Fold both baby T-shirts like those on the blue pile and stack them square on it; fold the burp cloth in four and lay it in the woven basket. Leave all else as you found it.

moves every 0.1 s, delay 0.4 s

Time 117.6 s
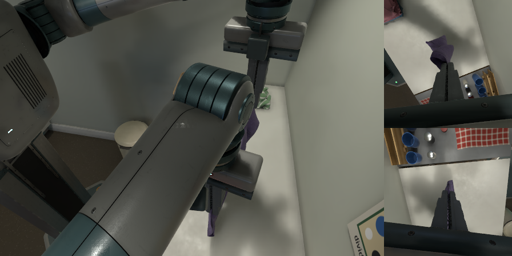C548 R506609294506600497410507543003e449558232 L530585343507600497590493457002e492541421

hold
hold
hold
R496498503500499500500 L494500503500499500500
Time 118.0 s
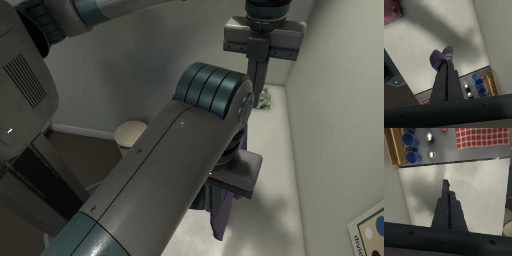C548 R506609294506600497410507542003e449558232 L530585344507600497590493458002e492541421

R493498504500497501500 L488501504500497500500
R489497506500496501500 L481500506501496501500e498495508
R486496507500495502500 L476499507501494502500e496489510
R482496509501493502500 L469500509501493503500e495489515
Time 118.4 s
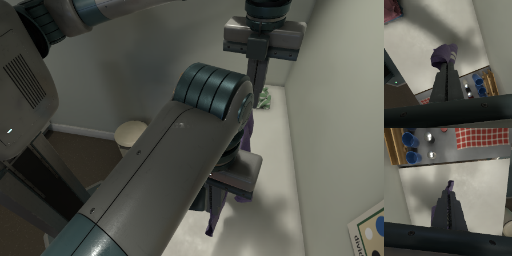C548 R506609294506600497410507542003e449558232 L530585344507600497590493457002e492541421

R479497511501492502500 L462502511501492503500
R474497512501491502500e497495497 L457503512501491503500
R470497512501491503500e495487496 L453503513501491503500
R466496512501492503500e495487496 L451503514501492504500
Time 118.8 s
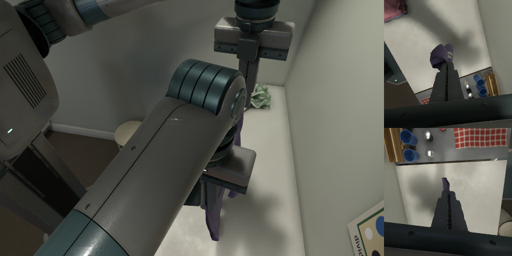C548 R503609296505600497408506538003e449557232 L525586345506600498592494462002e491539424

R463496513501493503500e496494496 L451502515501493503500
R462498514501495502500e497497497 L451501515501494503500
R463500513501496502500e498500498 L451501514500496502500
R462500511 L452501511500498502500
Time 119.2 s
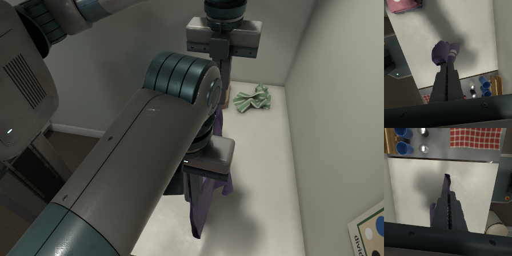C548 R495608300503600499404503528003e448555230 L510587349504600500596496472002e490537431

R461499510 L453503509
R458499511 L453505509
R456499513 L453506510
R454500514 L453505511e497495506
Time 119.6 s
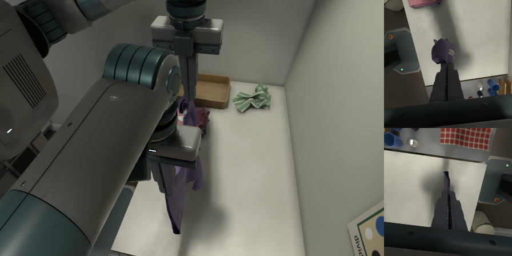C548 R482607304501600500402501521003e446553229 L493588354502600500598498479002e488536438

R454502514 L452504512
R455503512500499501500 L454504511
R457504510e503496506 L458504510
R462503509e503494506 L464503508
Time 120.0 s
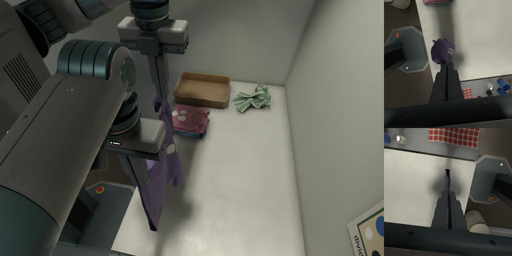C548 R467607308501600500402501520003e445552227 L476590358501600500598499480002e487535441

R467502508 L469502507
R474502507 L475501505
R480501505 L481501504
R488501503 L489500503
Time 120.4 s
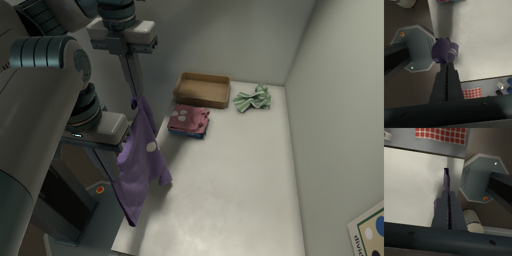C548 R451608313501600500402501520003e446550229 L460592362501600500598499480002e485531442

R494500502 L495500502
hold
hold
hold
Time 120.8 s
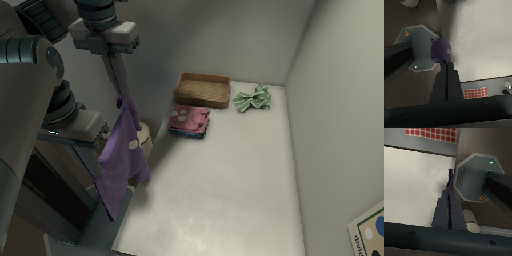C548 R441609315500600500402500520003e447548231 L451593364501600500598499480002e485529440

L498499500
hold
hold
R499499501
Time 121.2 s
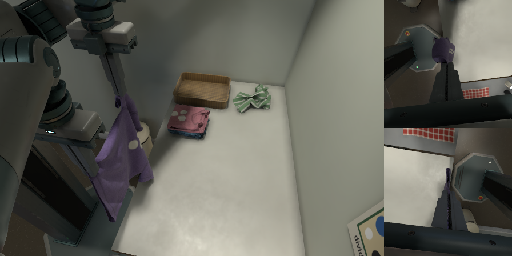C548 R440610315500600500402500520003e448548232 L450593364500600500598500480002e485529440

hold
hold
hold
hold
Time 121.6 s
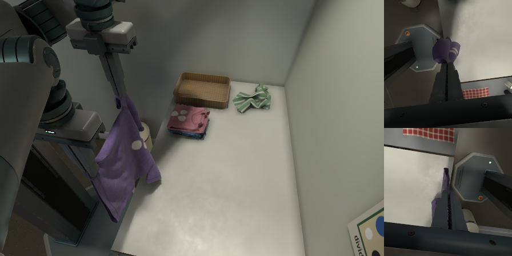C548 R440610315500600500402500520003e448548232 L450593364500600500598500480002e485529440

hold
hold
hold
hold
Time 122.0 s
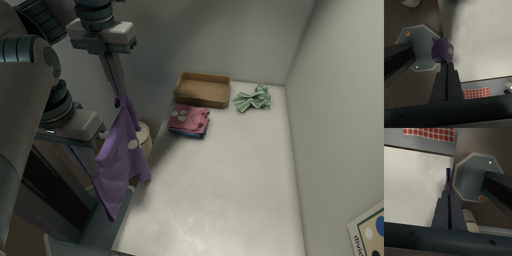C548 R440610316500600500402500520003e448548232 L450593364500600500598500480002e485529440

hold
hold
hold
hold
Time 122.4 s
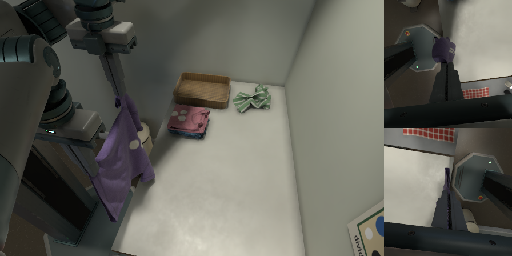C548 R440610316500600500402500520003e448548232 L450593364500600500598500480002e485529440

hold
hold
hold
hold
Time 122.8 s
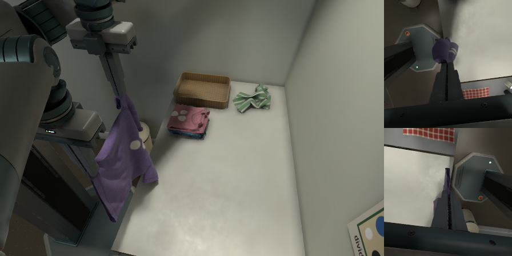C548 R440610316500600500402500520003e448548232 L450593364500600500598500480002e485529440

hold
hold
hold
hold
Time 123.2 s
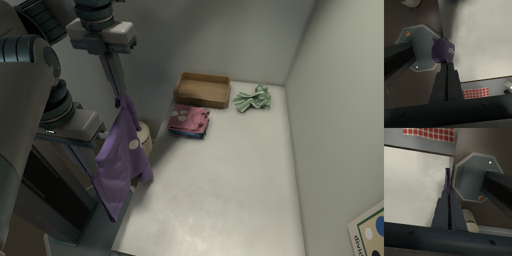C548 R440610316500600500402500520003e448548232 L450593364500600500598500480002e485529440

hold
hold
hold
hold
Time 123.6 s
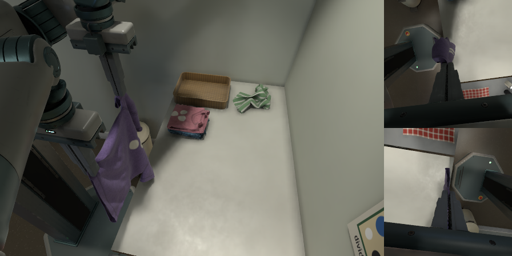C548 R440610316500600500402500520003e448548232 L450593364500600500598500480002e485529440

hold
hold
hold
hold
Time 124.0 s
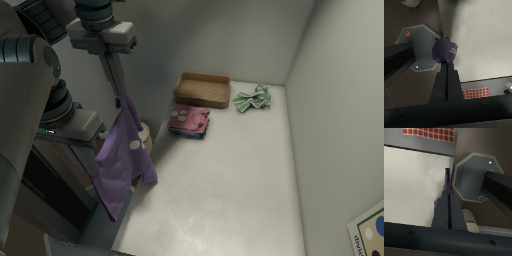C548 R440610316500600500402500520003e448548232 L450593364500600500598500480002e485529440

hold
hold
hold
hold
